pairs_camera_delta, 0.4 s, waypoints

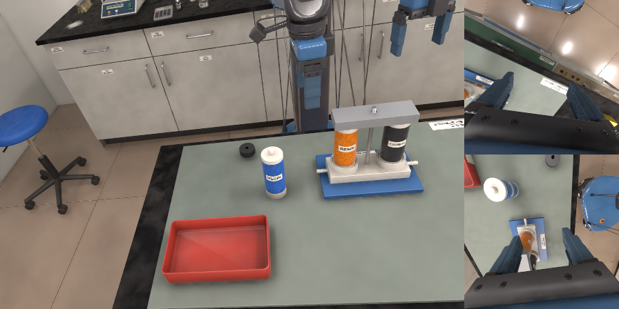R 154 -128 681, 17 73 67, -4 -67 74, 70. L 424 -255 768, 17 73 67, 96 -28 7, 94. Camera 594, -17 -73 -67

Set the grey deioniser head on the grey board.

R: position x=+77 y=+9 z=-49 rotation rx=+0.7 ry=+3.1 rz=+2.6
